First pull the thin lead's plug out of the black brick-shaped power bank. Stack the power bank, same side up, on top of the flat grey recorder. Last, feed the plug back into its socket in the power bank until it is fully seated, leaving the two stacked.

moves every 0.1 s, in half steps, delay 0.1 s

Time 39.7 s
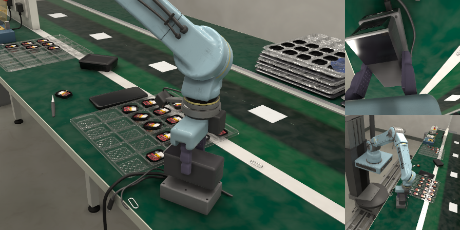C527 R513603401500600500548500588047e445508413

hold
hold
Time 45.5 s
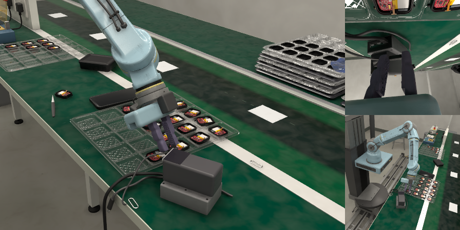C527 R500605416540583461565505576022e424506457

R470488459
R486498468
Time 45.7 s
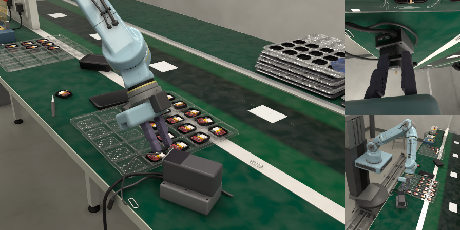C527 R497603411540583461565505576022e423503454

R503504477
R508506491
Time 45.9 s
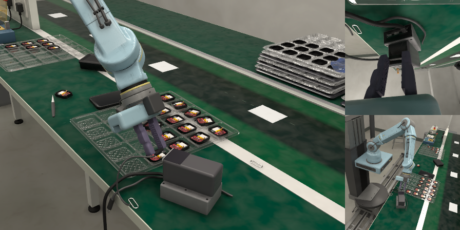C527 R496603408540583461565504576022e424502452

hold
hold
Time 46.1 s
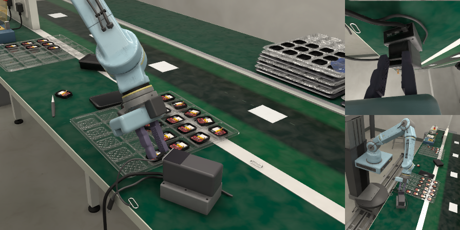C527 R496603407540583461565505576022e425502452

R501502498503502503500
R501502498507502505500
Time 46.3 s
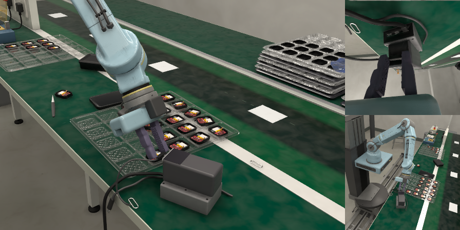C527 R496603407539583461565505576022e425502451

R503502499508500506500
R503502499507500505500
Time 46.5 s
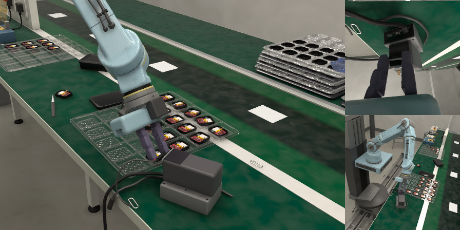C527 R496604407537585463565504576022e426501448

R505502498505500504500
hold
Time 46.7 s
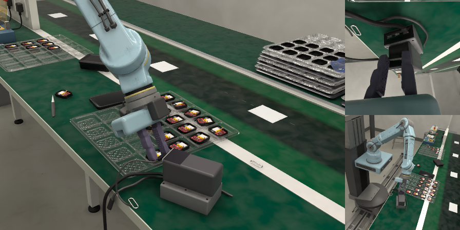C527 R497604407536587465565503576022e427501446

R503502499
hold
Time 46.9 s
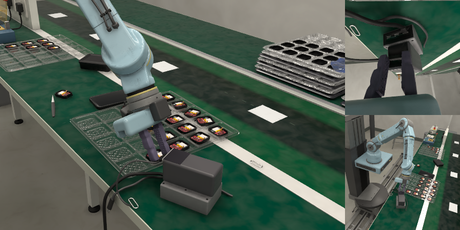C527 R497604407535587466565503576022e427501446

R501502498
R501502498
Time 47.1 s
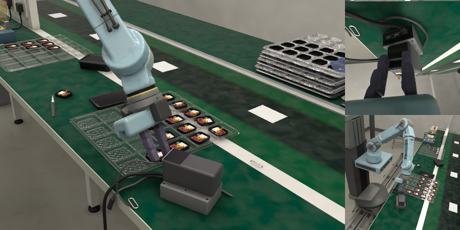C527 R497604407535587466565503576022e427501446

R503504499
hold
